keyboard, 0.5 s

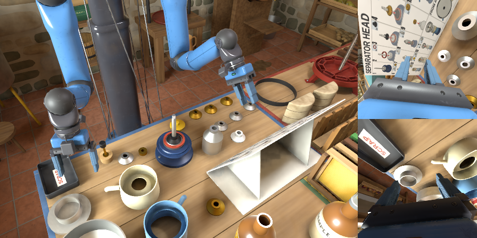R -306 652 456, 7 94 -34, 99 -2 15, 94. L 251 569 692, 39 77 -51, -55 64 54, 39. Base. Camera 776, 0 69 72, 100 -1 0

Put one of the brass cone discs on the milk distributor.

R> d104 f3 s12 i5 e26 l12 x40
